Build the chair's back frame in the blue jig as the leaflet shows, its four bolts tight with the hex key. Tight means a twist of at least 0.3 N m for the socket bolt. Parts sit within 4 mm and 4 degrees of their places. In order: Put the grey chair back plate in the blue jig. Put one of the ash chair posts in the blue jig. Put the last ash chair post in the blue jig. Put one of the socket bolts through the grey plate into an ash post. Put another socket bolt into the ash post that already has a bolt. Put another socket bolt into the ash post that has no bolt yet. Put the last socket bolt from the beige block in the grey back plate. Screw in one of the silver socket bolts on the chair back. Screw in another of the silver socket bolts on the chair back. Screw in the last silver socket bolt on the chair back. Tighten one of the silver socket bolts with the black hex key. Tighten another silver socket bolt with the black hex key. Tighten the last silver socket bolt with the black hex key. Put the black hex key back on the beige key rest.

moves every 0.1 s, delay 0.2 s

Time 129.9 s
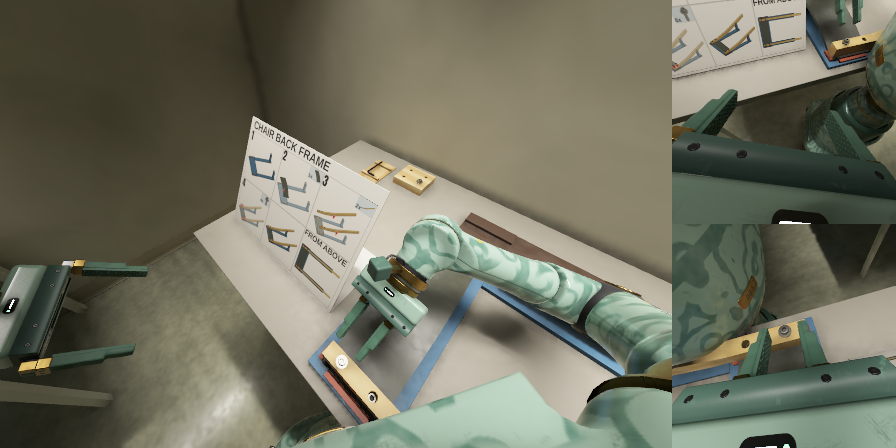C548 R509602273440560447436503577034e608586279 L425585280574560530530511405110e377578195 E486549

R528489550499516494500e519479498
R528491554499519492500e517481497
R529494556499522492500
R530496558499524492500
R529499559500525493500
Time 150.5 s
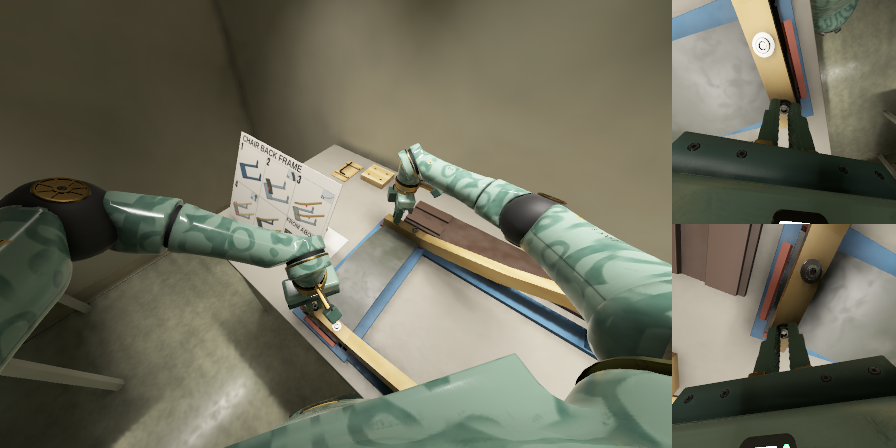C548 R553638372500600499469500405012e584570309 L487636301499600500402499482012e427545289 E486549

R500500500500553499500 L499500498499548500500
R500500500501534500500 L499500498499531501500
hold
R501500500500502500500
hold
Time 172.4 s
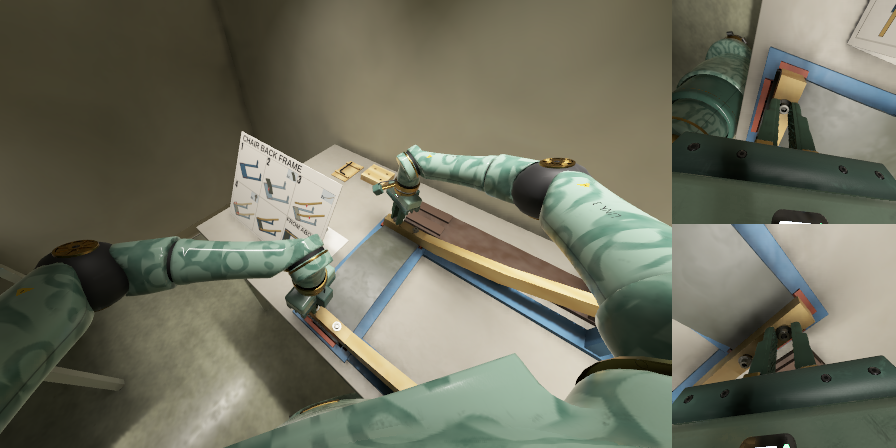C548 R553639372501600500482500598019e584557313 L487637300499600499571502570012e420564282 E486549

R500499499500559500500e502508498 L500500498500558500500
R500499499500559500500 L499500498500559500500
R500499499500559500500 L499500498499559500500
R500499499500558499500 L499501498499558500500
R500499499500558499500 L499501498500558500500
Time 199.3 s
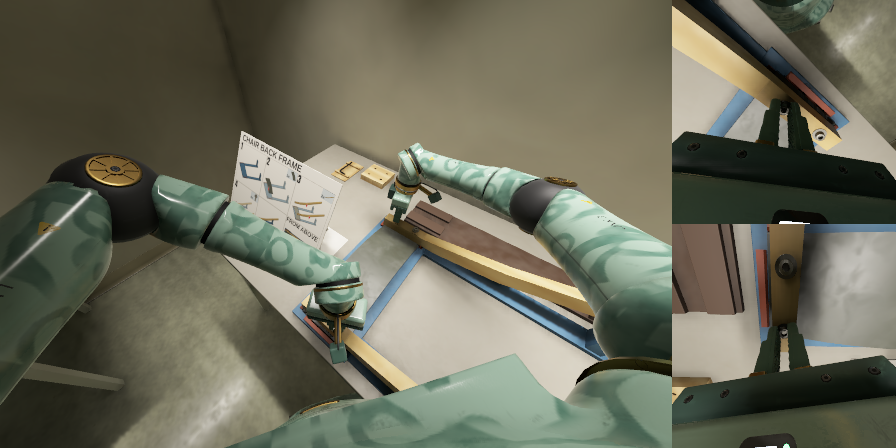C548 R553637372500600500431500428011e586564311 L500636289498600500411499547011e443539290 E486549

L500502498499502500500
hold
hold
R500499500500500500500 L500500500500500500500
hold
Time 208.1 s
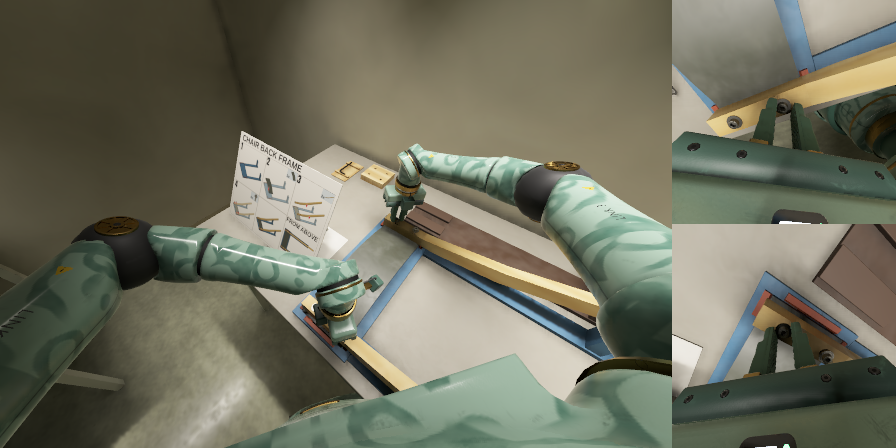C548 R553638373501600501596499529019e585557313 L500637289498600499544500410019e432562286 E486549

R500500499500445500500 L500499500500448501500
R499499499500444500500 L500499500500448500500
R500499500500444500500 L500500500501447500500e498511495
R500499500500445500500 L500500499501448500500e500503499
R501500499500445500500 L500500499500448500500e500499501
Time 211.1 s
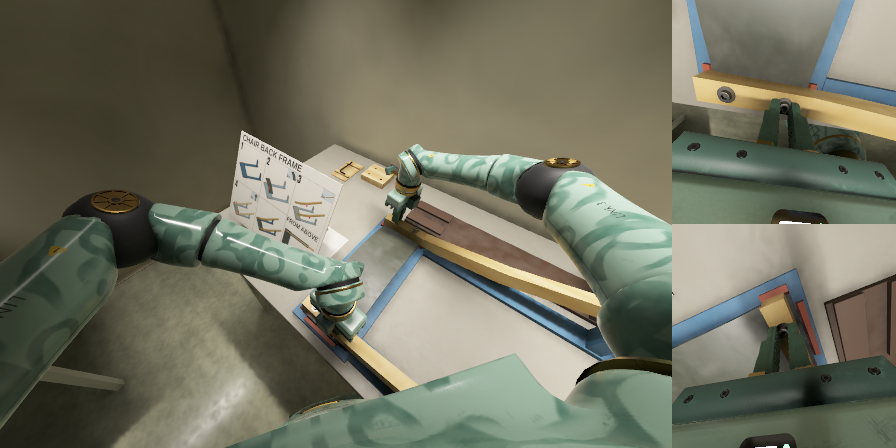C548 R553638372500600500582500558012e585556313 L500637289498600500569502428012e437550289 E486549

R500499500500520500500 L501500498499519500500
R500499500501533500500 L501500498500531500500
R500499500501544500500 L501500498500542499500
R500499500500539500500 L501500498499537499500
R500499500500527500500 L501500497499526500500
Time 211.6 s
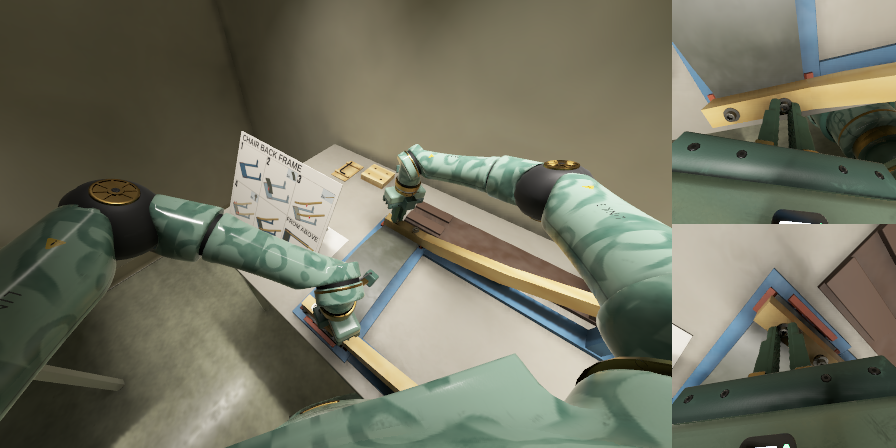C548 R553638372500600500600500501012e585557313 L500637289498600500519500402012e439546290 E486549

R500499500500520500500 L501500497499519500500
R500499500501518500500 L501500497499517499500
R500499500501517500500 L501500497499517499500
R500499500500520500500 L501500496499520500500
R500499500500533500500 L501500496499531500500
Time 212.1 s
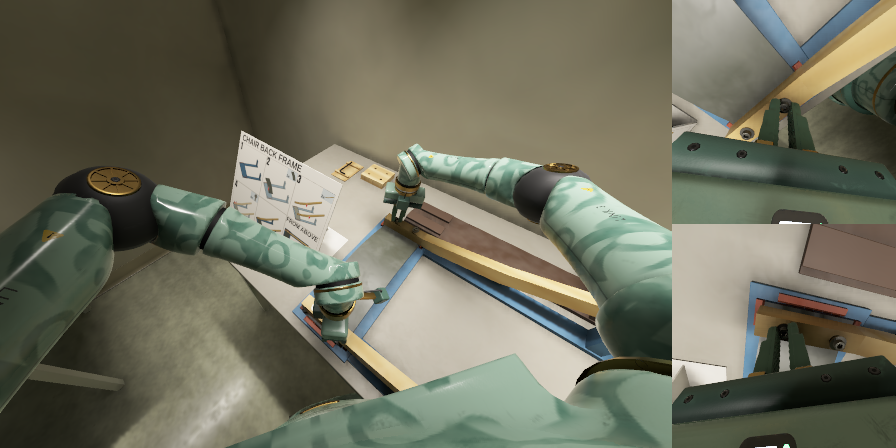C548 R553638372500600500595500468012e585558312 L500637289498600500487500401012e441543290 E486549

R500499500501544500500 L501500496499541499500
R500499500501538500500 L501500496499536499500
R500499500501526501500 L501500496499525500500
R500499500501520500500 L500500495499519500500
R500499500500519500500 L500500495499518500500e497505500
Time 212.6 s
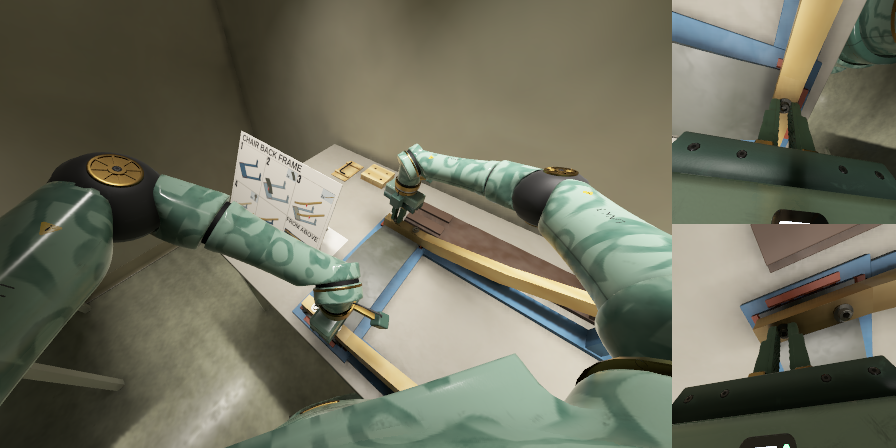C548 R553638372500600501556500417012e586560312 L500637290498600500433499426012e444539290 E486549

R500499500500518500500 L500500495499517500500e494509500
R500499500501520500500 L500500495498519500500e497505500
R500499500501533500500 L500500495498532500500e501500500
R500499500501547500500 L500500495498545500500e500501500
R500499500500554500500 L500500495499551500500e501499500
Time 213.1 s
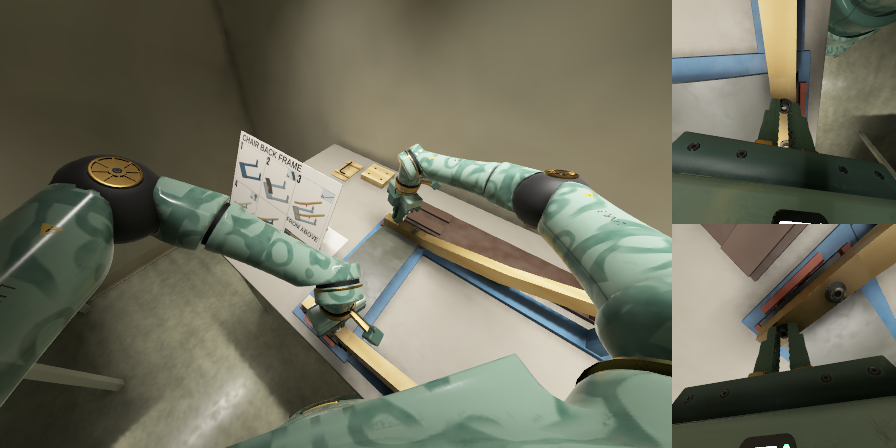C548 R553638372500600500520500402012e586561312 L500637290498600501410498456012e443540290 E486549

R500499500500553501500 L499500496499550499500e499502500
R500499501501540500500 L499500497499538500500e498503500
R500499501501526500500 L499500497499525500500
R500499501501519500500 L499500497499518500500
R500499501500518500500 L499500497499517500500
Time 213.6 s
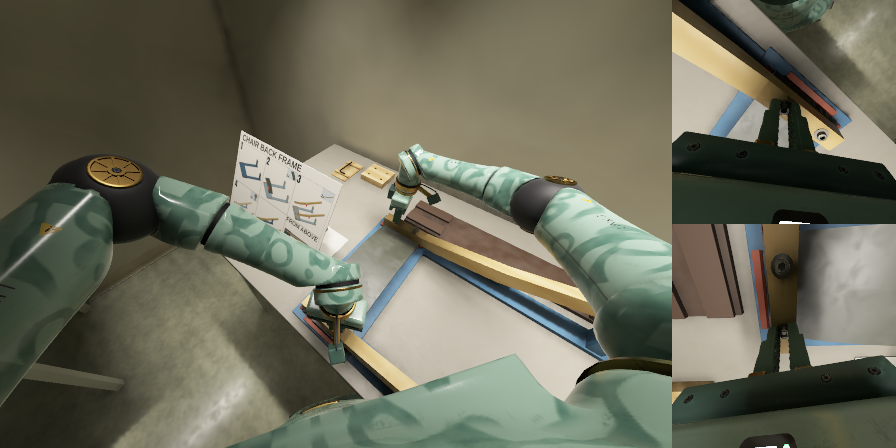C548 R553638372500600500445500417012e586563311 L500636289499600500404499530012e443540290 E486549

R500499501500518500500 L499500497499517501500e500503500
R500499501501517500500 L499500497499516501500e497507500
R500499501501511500500 L500500498499510500500
hold
hold
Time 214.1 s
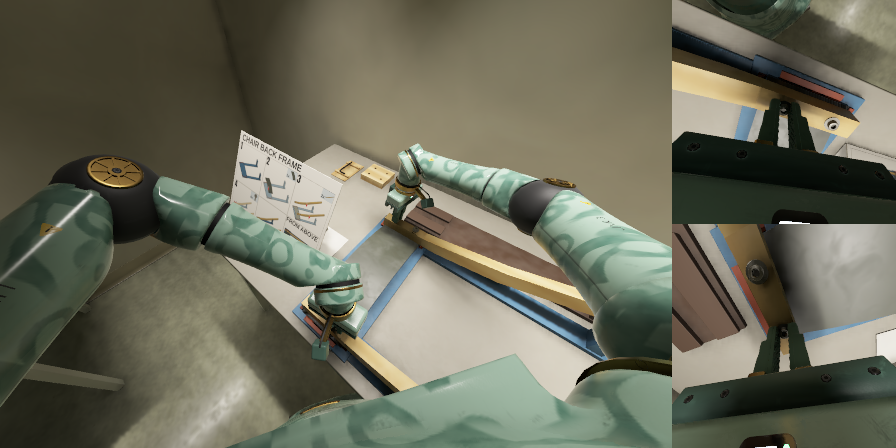C548 R553638372500600500422500437012e586564311 L500636289498600500417499555012e443540290 E486549

R500499500500500500500
hold
hold
hold
R500499499500500500500
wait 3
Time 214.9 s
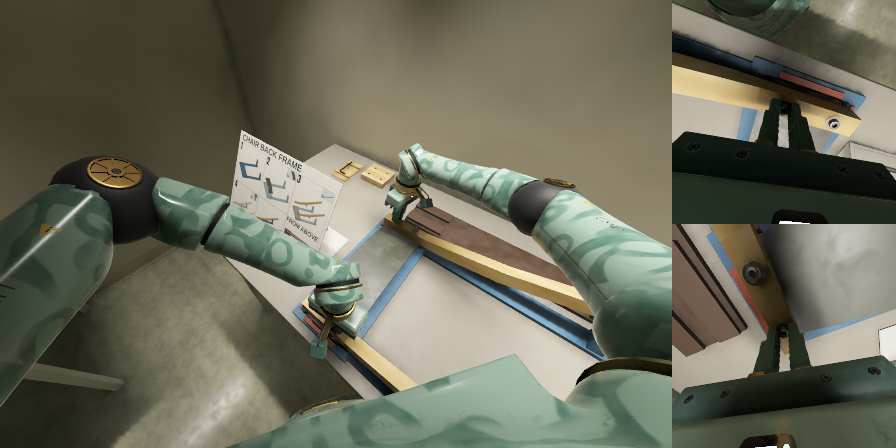C548 R553638372500600499421500438012e585564311 L500636289498600500417499555012e443540290 E486549

R500499499500500500514 L500500498500499500514
R500499499500500500507 L500500498500499500507
R500499500500497500500 L500499498500495500500
R500499501501487500500 L501498499500476500500
R500499501501477500500 L501499500500456500500
R500499500501472500500 L500500500500445501500
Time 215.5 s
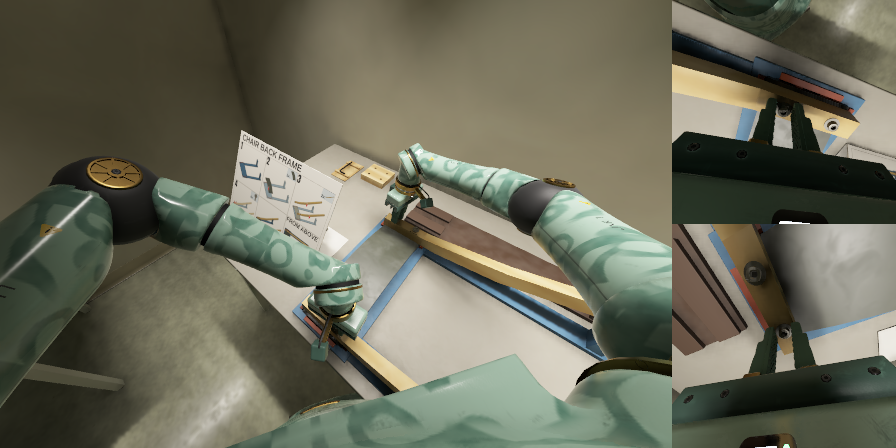C548 R553638372500600500426500432019e585563311 L500636288498600500410498543019e442541290 E486549

R500500500501472500500 L500499500500442501500
R500500499500473500500 L500499500500443500500
R500500499500473500500 L500499500501443500500
R500499500500472500500 L500500499501443500500
R500499500500472500500 L500500500500443501500
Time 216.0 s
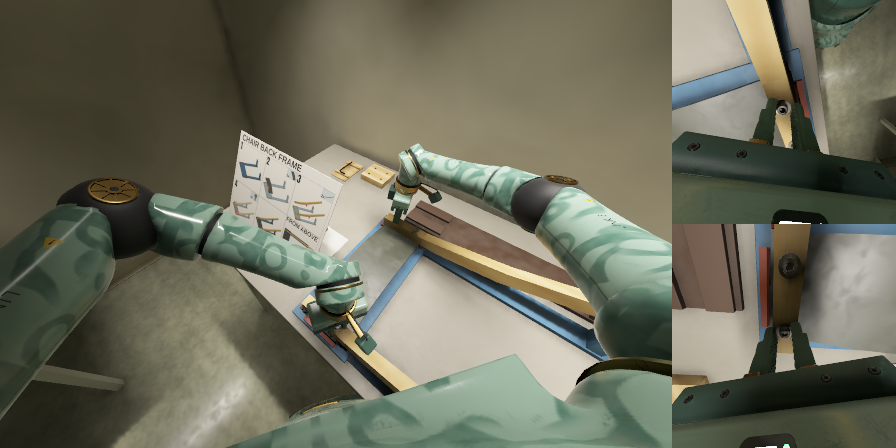C548 R553638372500600501469501405019e586562311 L500636289498600499417498445019e438548289 E486549

R500499500500472500500 L501500500500443500500
R500500499500473500500 L500500500501443500500
R500500499500473500500 L500499500501443501500e492521494
R500499499500473500500 L500499500500443501500
R500499500500472500500 L501500500500443500500
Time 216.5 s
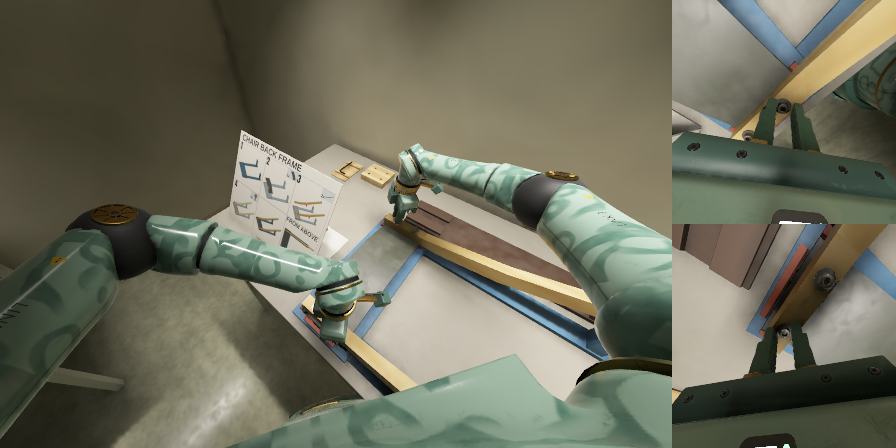C548 R553638372500600500519500402019e586561312 L500636289498600499506499400019e433558287 E486549

R500499500500472500500 L501500500501443500500
R500500500500473500500 L500499500501443501500
R500500499500473500500 L500499500500444501500
R500499499501472500500 L500500499500444500500e498513494
R500499499501472500500 L500500499501443500500e499507497
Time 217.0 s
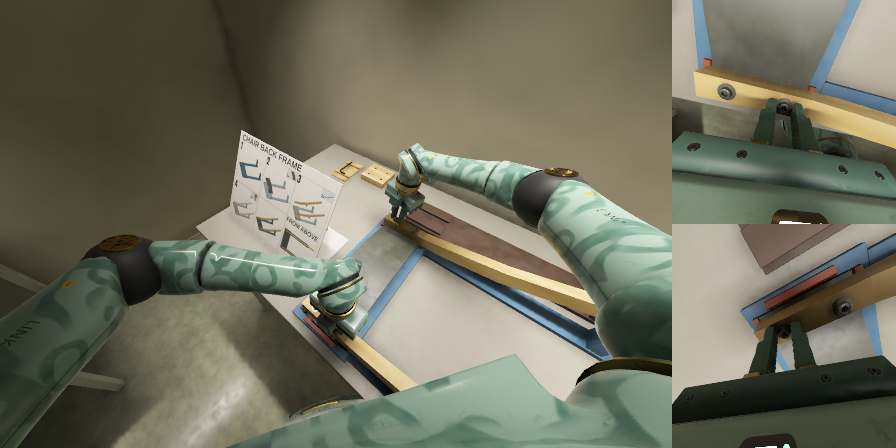C548 R553638372500600500569500427019e585560312 L500636289498600499594501465019e431568283 E486549

R500499500500473500500 L500500500501443500500e500500500
R500500500500473500500 L500500500500443500500e500500500
R500500500500472500500 L500500500500443500500e500502499
R500500499500472499500 L500500499500443500500e500502500
R500499499500473500500 L500499499500443500500e501499501
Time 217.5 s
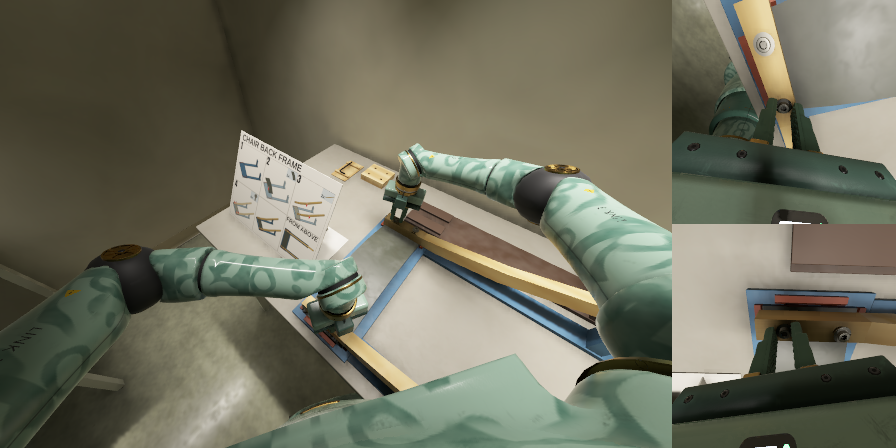C548 R553638372500600500594500466019e586558312 L500636289498600499583502555019e430570282 E486549

R500499499500474500500 L500499500500446500500
R500499500500483500500 L500499500500466500500
L500500499499487500500
hold
hold
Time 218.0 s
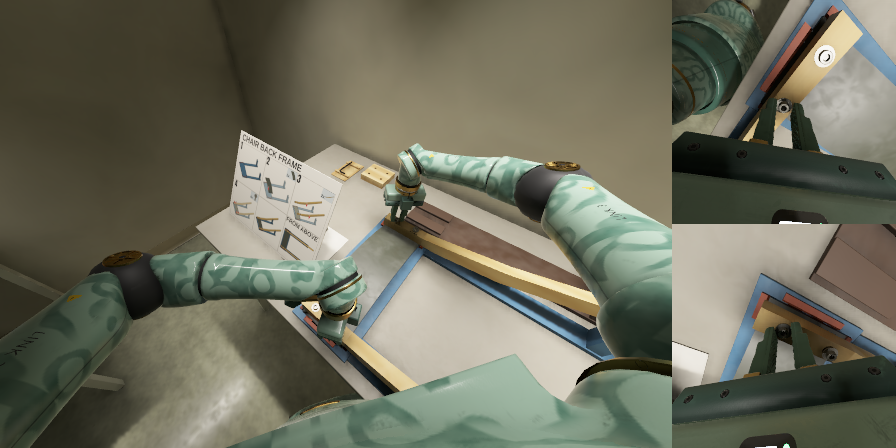C548 R553638372500600500600500500019e585557313 L500636289499600499526501597019e430572281 E486549

R500499500500512500490 L500500499501524500490
R500499499500524500500 L500500499501547500500
R500499499500528500500 L499500499500556500500
R500499500500528500500 L499500499500557500500
R500499500500528500500 L499500499500557500500
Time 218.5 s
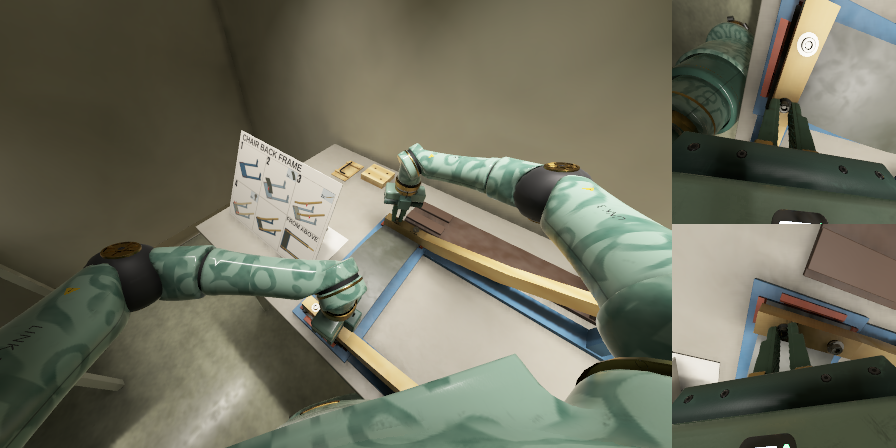C548 R553638372500600500596500473012e585558313 L500636288499600499572501570012e431567284 E486549

R500499500500529500500 L499500499500557500500
R500499500501529500500 L499500499500557500500
R500499500501528500500 L500500499500557500500
R500499500500528500500 L500500499500557500500
R500499500500528500500 L500500499500556500500
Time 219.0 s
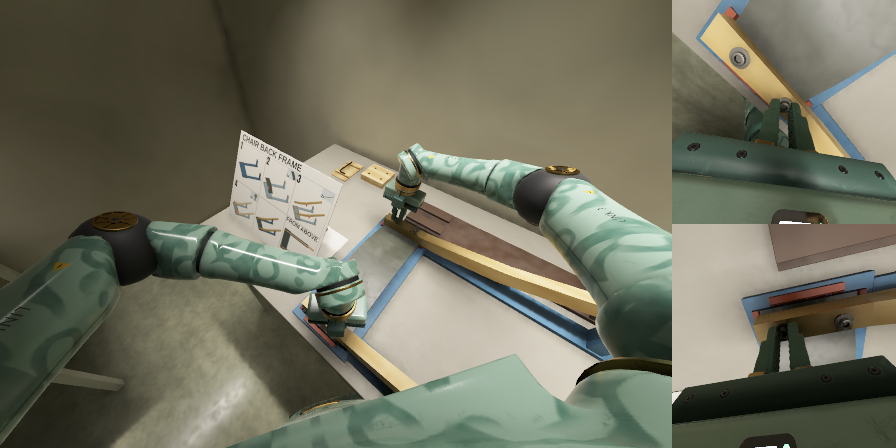C548 R553638372500600501566500425012e586559312 L500636289498600499593502463011e434556288 E486549

R500499500500528500500 L500500499500557499500
R500499500500528501500 L501500499499557499500
R500499500500528501500 L501500498499557500500
R500499500500528500500 L501500498500557500500
R500499500500529500500 L501500497499557499500
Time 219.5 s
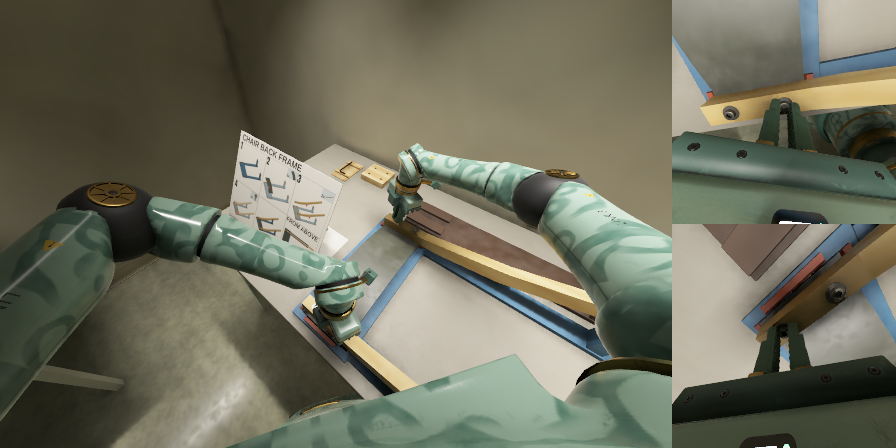C548 R553638372500600500525500403012e586561312 L500636289498600500526500403011e439546290 E486549

R500499500501529500500 L501501497499557499500
R500499500501528500500 L501501496499557499500
R500499500500526500500 L500501496499554500500
R500499500500521500500 L500501495499542500500e502499500
R500499500501514500500 L500500495499527500500e496507500
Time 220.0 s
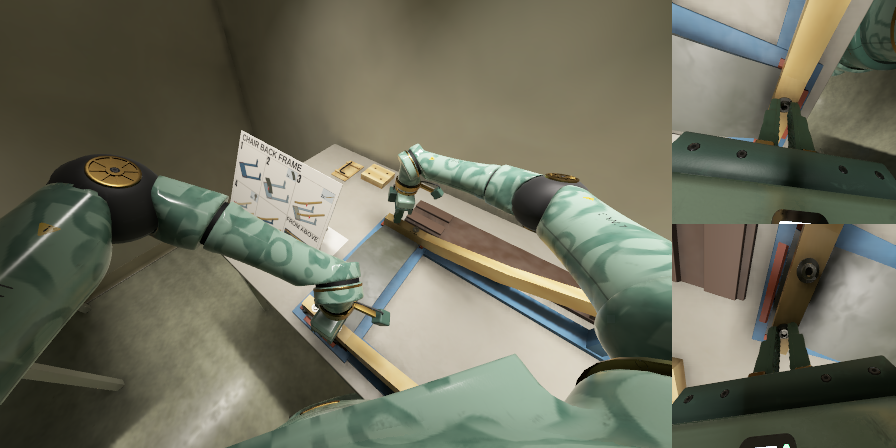C548 R553638372500600500471500404012e586562311 L500636289498600501425499434011e444539290 E486549

R500499501501510500500 L500501495498520500500
R500499501501509500500 L499501495498519500500
R500499500501509500500 L499501496499518500500
R500499500500510500500 L499501496499521500500e501500500
R500499500500516500500 L499501496499534500500e499504500
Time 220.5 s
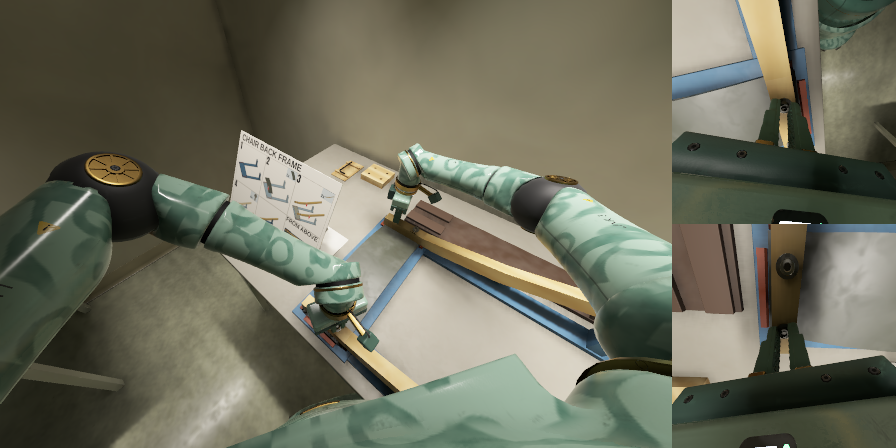C548 R553638372500600500454501411012e586563311 L500636289499600501407499463011e443539290 E486549

R500499501501524500500 L499501496499548500500e499503500
R500499501501527500500 L499501496499555500500e499502500
R501499501501526500500 L498501496499552501500e502500500
R501499500500517500500 L498501496499533501500
L498501496499512501500
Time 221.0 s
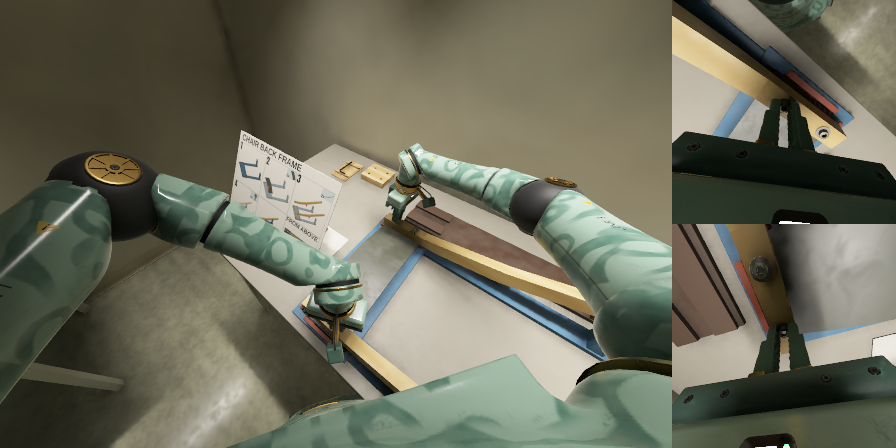C548 R553638372500600500423500437012e586564311 L501636289499600501410499543011e443539290 E486549

hold
hold
L500499499500500500500
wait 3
R501499500501488500507 L499500498499476501508
R501499500501477500500 L499500498499453501500
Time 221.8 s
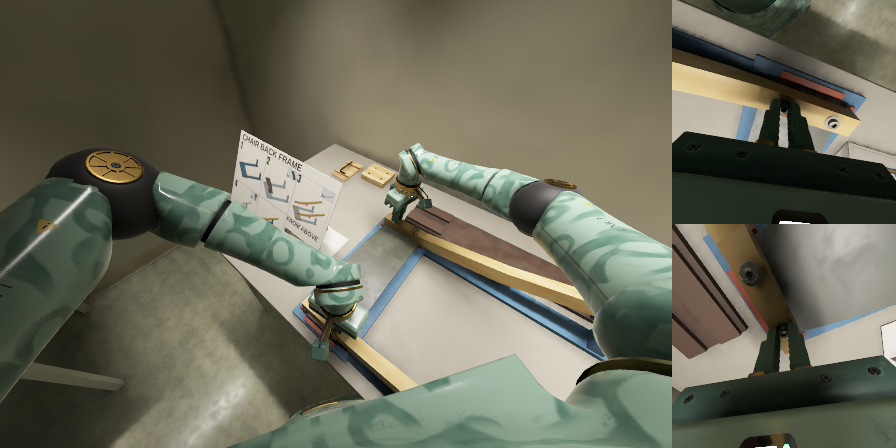C548 R553638372500600500419500441012e586564311 L501636289499600501415498553011e444538290 E486549

R500499500500472500500 L500500498499443500500
R500499500500472499500 L500500500500444500500
R499500499500472499500 L500500500500444501500
R500500499500472500500 L500500500501443501500
R500500499500472500500 L500500500501443501500
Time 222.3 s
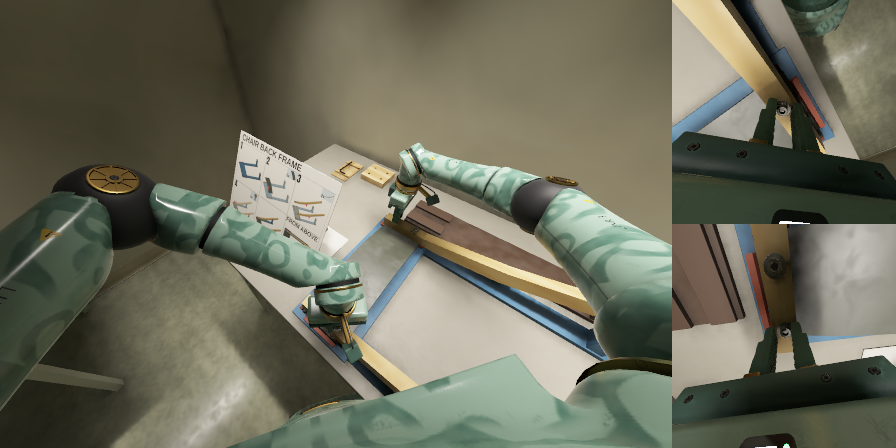C548 R553637372500600501450501414019e586562311 L500636288498600499404498472019e440545290 E486549

R500499499500473500500 L500500500501444500500
R500499500500473500500 L500499500501444500500
R500499500500473500500 L500499500500443500500
R500500499500473500500 L501500500500444500500
R500500499500472500500 L501500500501444501500
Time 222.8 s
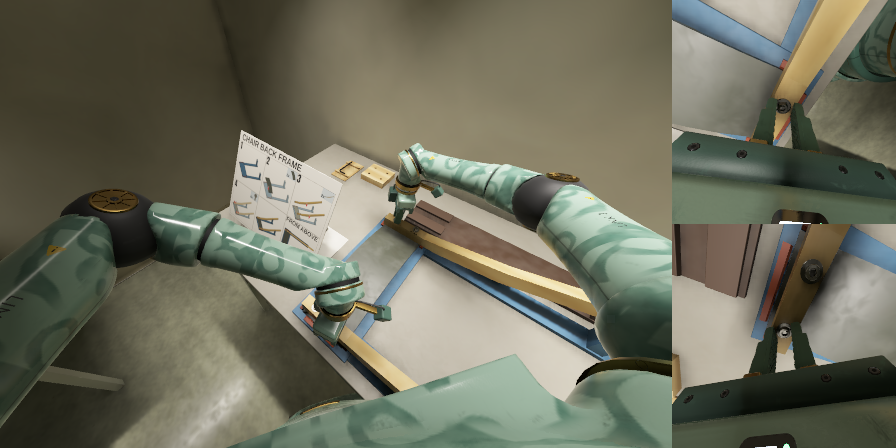C548 R553637372500600500503500400019e586561312 L500636288498600499486499401019e435553288 E486549

R500499500500473500500 L501500500501444501500
R500499500500473500500 L500499500500444500500e492522493
R500499500501472500500 L499499500500443500500
R500500499500473500500 L500500500501444500500
R500500499500473500500 L500500500501444501500
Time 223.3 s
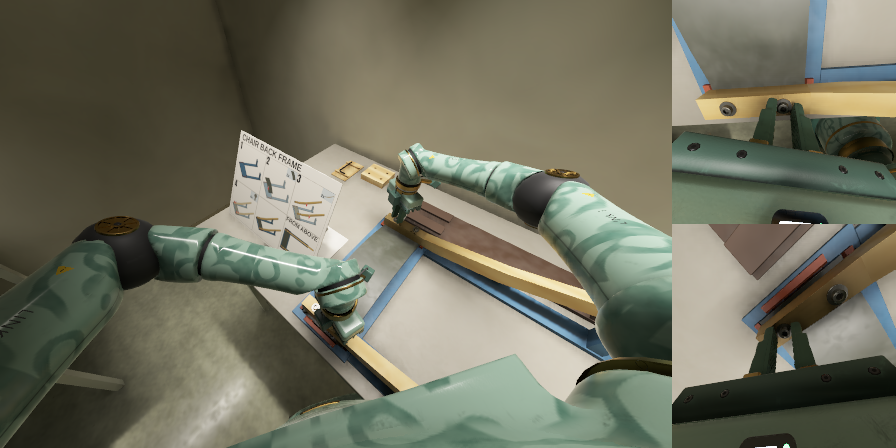C548 R553637372500600501552501415019e586560312 L500636288498600499578500437019e432563285 E486549

R500500499500473500500 L500500499500444501500e498514493
R500499500500473500500 L500500500500444500500e499508496
R500499500500472500500 L500500500501443500500e500504498
R500500499500472500500 L500500499500444501500e500502500
R500500499500473500500 L500499499500445500500e501499501
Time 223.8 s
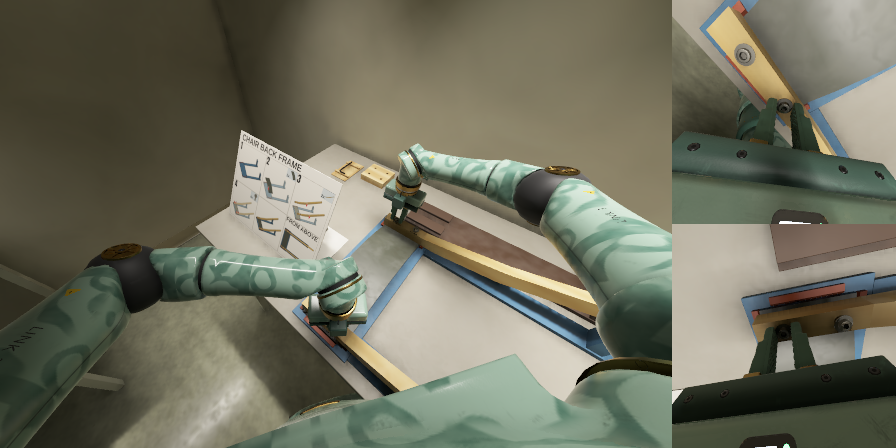C548 R553638373500600500584500446019e586559312 L500636289499600499597502526019e430570282 E486549

R500499499500473500500 L500500500500444500500e500499501
R500499500501475500500 L500500500500447500500e500502499
R500499500501484500500 L500500499500466500500
R500499500500494500500
L500499500500498500500
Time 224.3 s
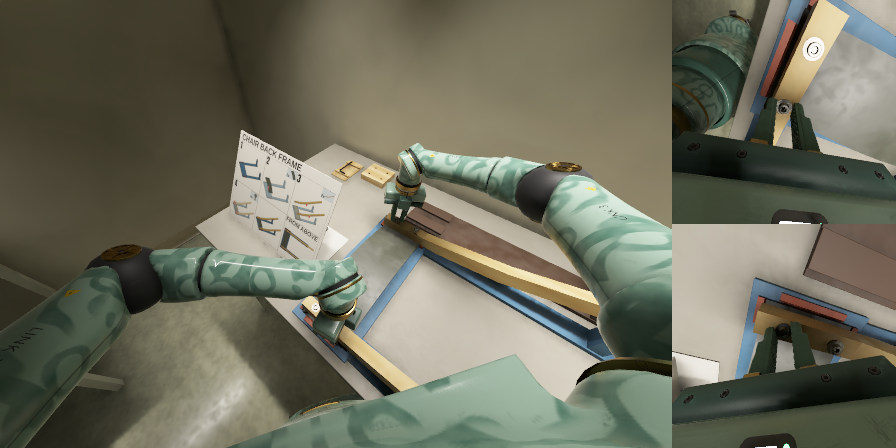C548 R553637372500600501600500491019e586557313 L500636288498600499533501594019e430571282 E486549

L500499500
R500500500500502500490 L500500500500504500490
R500499499500512500500 L500500499500524500500
R500499499500522500500 L500500499500545500500
R500499499500526500500 L500500499500554500500
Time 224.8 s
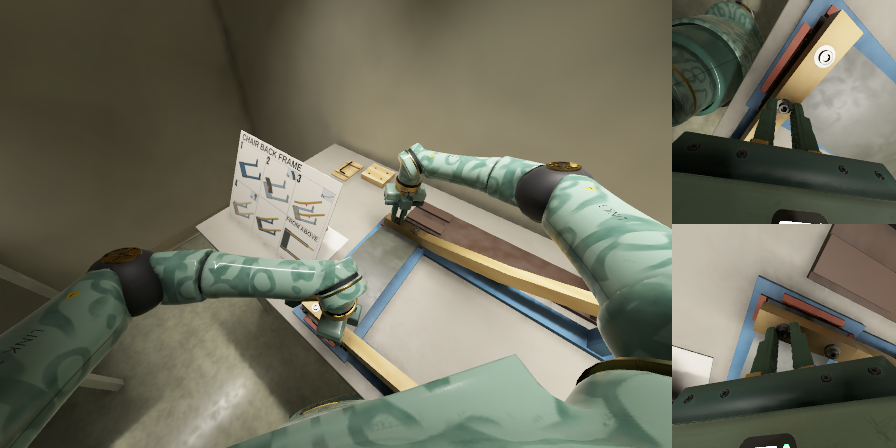C548 R553637372500600500600500490012e586558313 L500636289498600499535501594012e431569283 E486549

R500499499500527500500 L500500499500557500500
R500499500500528500500 L500500498500557500500
R500500500500527500500 L500500498500554500500
R500500500500520500500 L500500498500541500500
R500499499500496500500 L500500500500491500500
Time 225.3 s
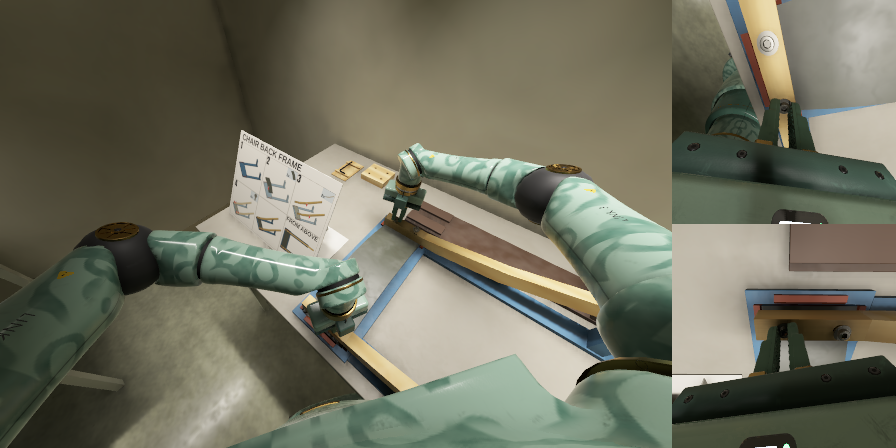C548 R553637372500600500581500441011e586559312 L500636289498600500599502513012e433559287 E486549

hold
hold
hold
hold
L500500499500524500500
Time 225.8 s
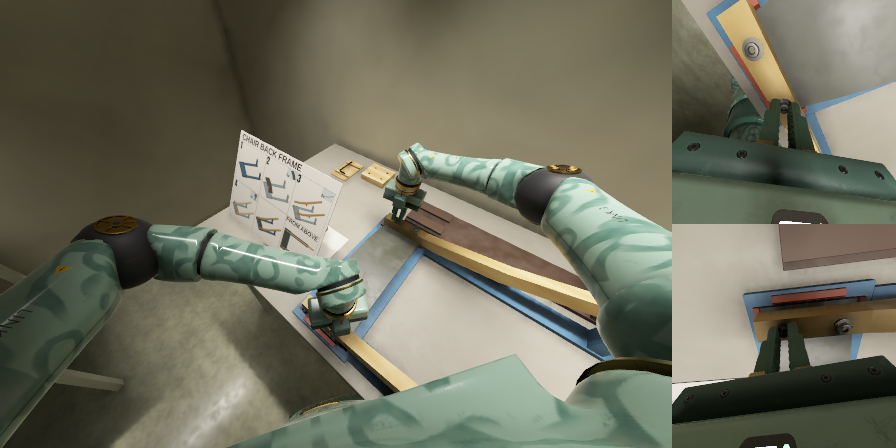C548 R553637372500600500583500444011e586559312 L500636289498600499598502520011e433559287 E486549

L500500499500549500500
L500500499500558500500
L500500499500560500500
L499500499500560499500
L499500498500560499500
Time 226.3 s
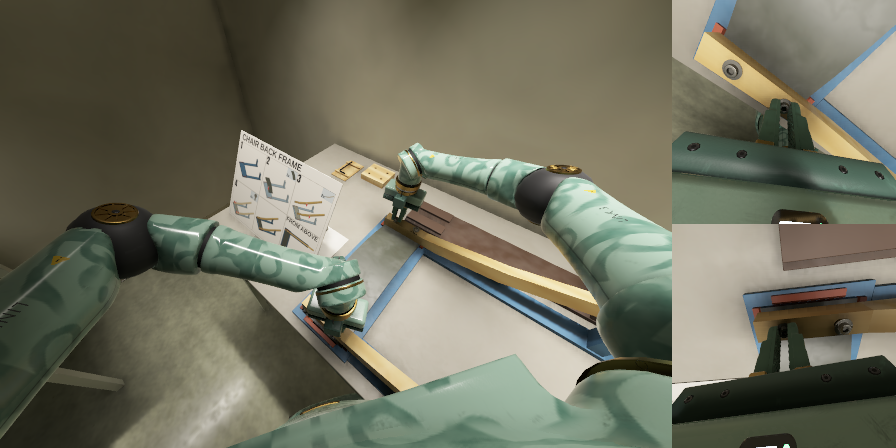C548 R553637372500600500583500444011e586559312 L500636289498600500584501446011e436552289 E486549

L499500498500559500500
L499500498500559500500
L499501498500559500500
L499501498500559500500
L499501498499560500500
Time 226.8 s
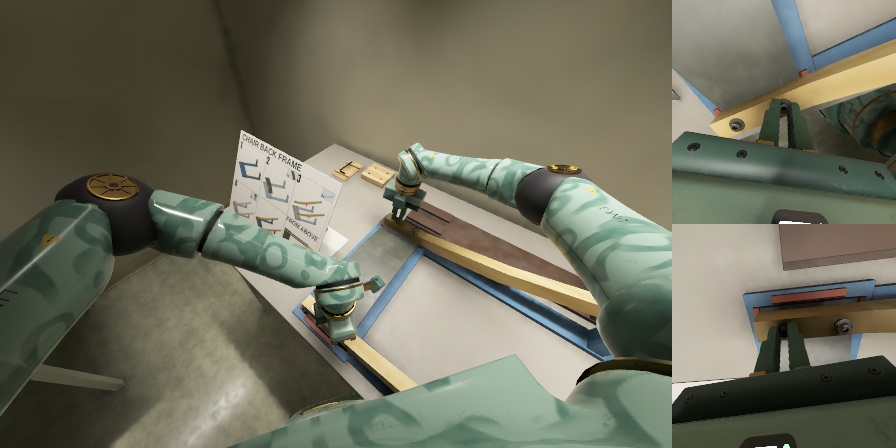C548 R553637372500600500583500444011e586559312 L501636289499600500491500400011e441543290 E486549

L499501498499559500500e506493500
L499501498500559500500e501499500
L499501498500559500500e501501500
L499501498500560500500e500502500
L499501498499559500500e499503500
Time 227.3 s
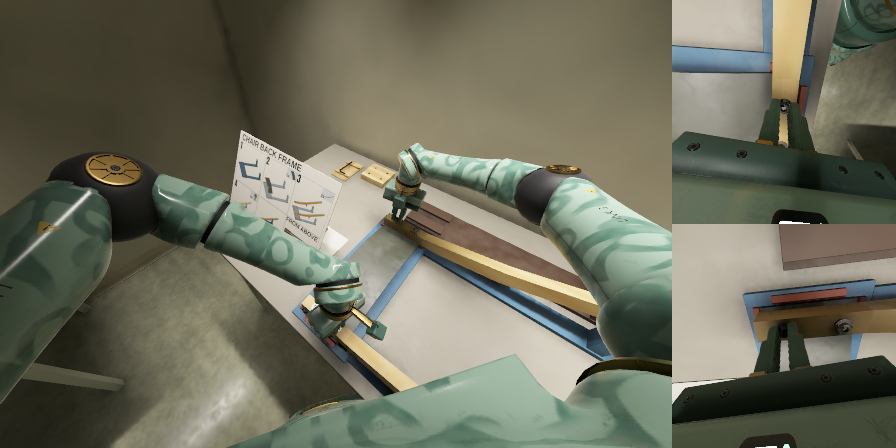C548 R553637372500600500583500444011e586559312 L501636289499600500412499453011e443539290 E486549

L499501498499558500500e500502500
L499501498500555500500e500500500
L499501498500536500500
hold
hold
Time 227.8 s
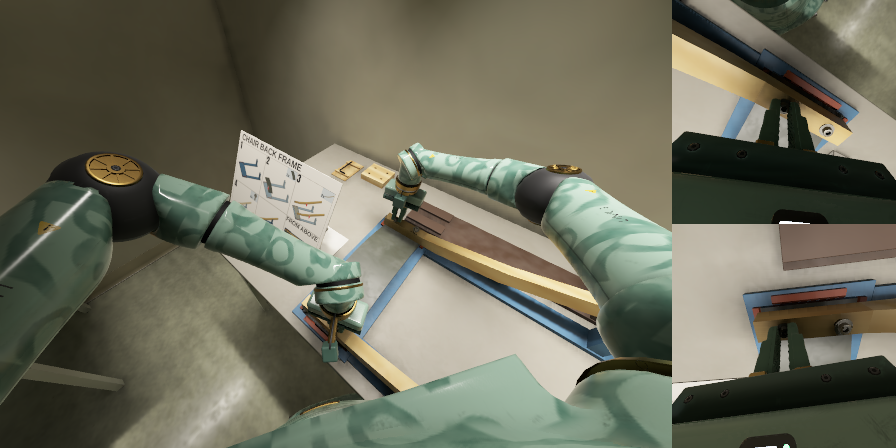C548 R553637372500600500583500444011e586559312 L501636289499600500416499553011e443539290 E486549

hold
L500500499500500500500
hold
hold
hold
L500500499500500500500
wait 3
R500500500500500500513 L500500499500500500508
hold
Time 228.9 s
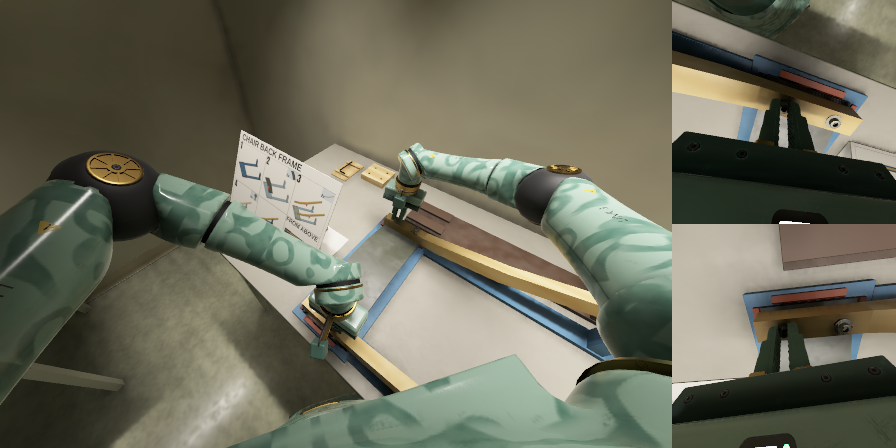C548 R553637372500600500583500444013e586559312 L501636289499600500417499556011e444539290 E486549

hold
R500499499 L500499500
R500497499500499500500 L500499500500497500500
R500491500500497500500 L499500499500485500500
R500486500500491500500 L499500499500472500500
R501488499501477499500 L500499499500459500500
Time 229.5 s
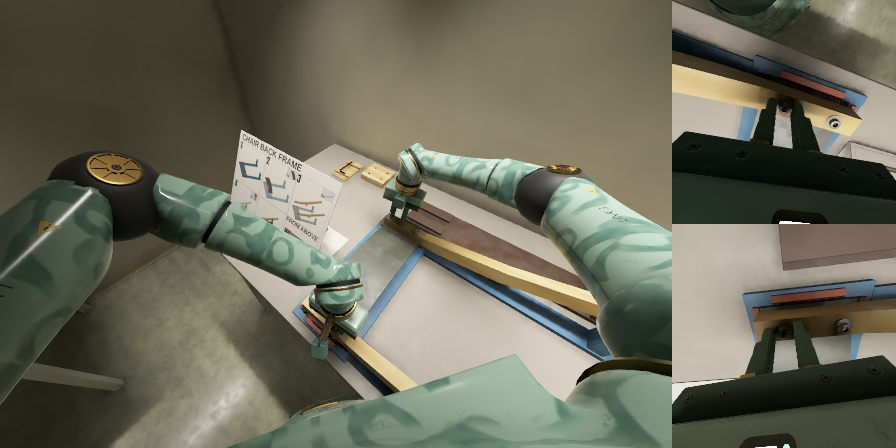C548 R553637372500600500584500445024e586558312 L501636289499600500415499552019e443539290 E486549

R502492498501464499500 L501499500500452500500
R502493497501455499500 L501500500500454500500
R503492497501451499500 L500500501501458500500
R504493496501449498500 L500499500501458501500
R505494496501449498500 L500499500500455500500
